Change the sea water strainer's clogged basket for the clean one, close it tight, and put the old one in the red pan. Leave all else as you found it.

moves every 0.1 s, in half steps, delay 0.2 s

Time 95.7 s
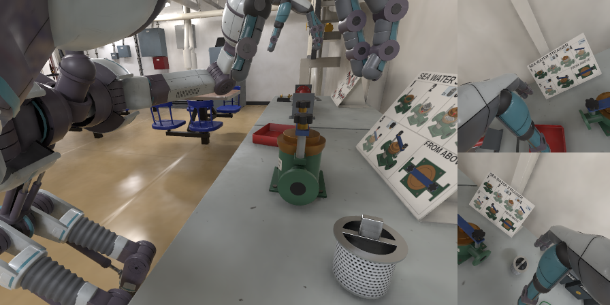C522 R522500322500600501600500494119t521487652i530630654m506630655e459524247 L553490451500600500400500506119t521514652i530370654m506370654e490519522

hold
R503504510500502500500t500503501i500497501m500496500e502492501 L502508488500510500500t500497501i500503501m500504500e494496508
R508508525500506500500t500507501i500493501m500493500e503478502 L502520468500526500500t500493501i500507501m500507500e485490519
R516512541500510500500t500510501i500490501m500490500e506462505 L502530456500536500500t500490501i500510501m500510500e478482524
R518514551500510500500t500510500i500490500m500490500e508452509 L500532452500540500500t500490500i500510500m500510500e478480524
R521518560500510500500t500510500i500491500m500489500e513454513 L500534449497540500500t500490500i500509500m500511500e489496514
R526524570501510498500t500510500i500490500m500489500e522450520 L501536447497540500500t500490500i500510500m500511500e502512497
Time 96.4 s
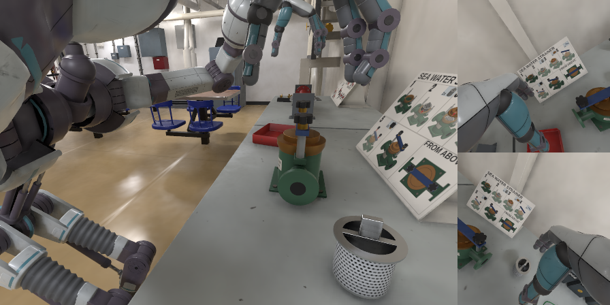C522 R525503329499600500599501488101t522497653i530618655m506620654e460517248 L553496443499600501404499529101t522503653i530382655m506380654e487515526

R530526578501510498500t500511500i500490500m500489500e524442527 L502536446497540500500t500489500i500510500m500511500
R532526579501510498500t500511500i500490500m500490500e522432530 L503536448497540500500t500489500i500510500m500511500e506514492
R530524581501510498500t500511500i500490500m500490500e524422537 L502536450497540500500t500489500i500510500m500511500e517534483
R531524583501510498500t500499500i500501500m500499500e522420540 L499534450498540499500t500501500i500499500m500501500
R532526582501510498500t500509499i500494499m500496499e532440549 L503536448500540500500t500490499i500506499m500503499
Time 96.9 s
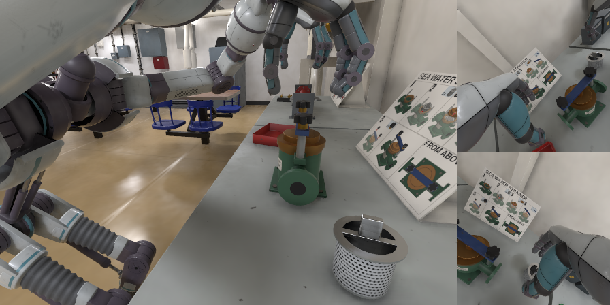C522 R532509348499600500598501479069t521514653i530602655m506603655e466501256 L553505429500600501420499560068t522486653i530398655m506398654e489519523

R532526579501510498500t500499500i500498500m500498500e545466556 L504534450500538500500t500501500i500502500m500502500
R528532571501510498500t500503500i500495500m500495500e549492554 L502540450499540502500t500497500i500505500m500505500
R524538560501510498500t500503500i500497500m500499500e542502547 L502540453497540500500t500497500i500503500m500501500
R516542544t501520498i500488499m500495499 L502544458497536500500t501480498i500512499m500504499
R508540525t500501500i500499500m500499500 L502548466500530500500t500499500i500501500m500501500
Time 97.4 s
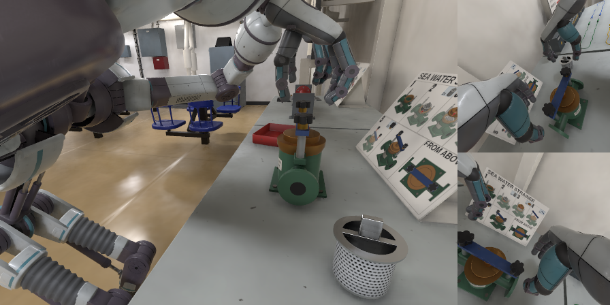C522 R540517367499600500595501469060t521517653i530598655m506598654e477492269 L554514416500600501447499585060t522483653i530402655m506402654e495528515

R503536510t500501500i500499500m500499500 L499550476500520500500t500499500i500501500m500502500
R500530503t499492501i500505500m500500501 L500544487t499508501i500495500m500500501
R499522502 L500536497i500498500
R499518502t500497500 L499526502
R499512502500502500500 L497516500
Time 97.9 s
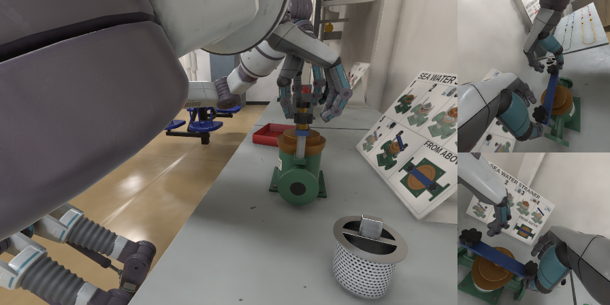C522 R541526371500600501595500469055t521521653i530596654m506596655e480496271 L554526411500600501461500592054t521479653i530404654m506404655e496535513

hold
hold
R501500498 L501498498
R511500493 L501500486
R519498489 L504500473
R520500491 L504500473
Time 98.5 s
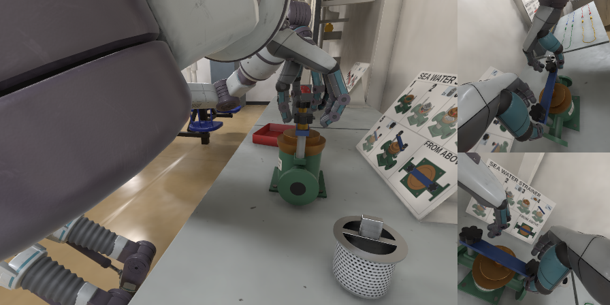C522 R541527371500600501595500468056t521520653i530596654m506596655e480497271 L554528410500600500460500592055t521480653i530404655m506404655e496537513

R516502493 L502500481
R509502489t500505500 L494500488
R505502481t500508500 L488500486t502493500
R508502473t500511500 L485500478t503492499
R517502470t499513500 L485502470t505490499
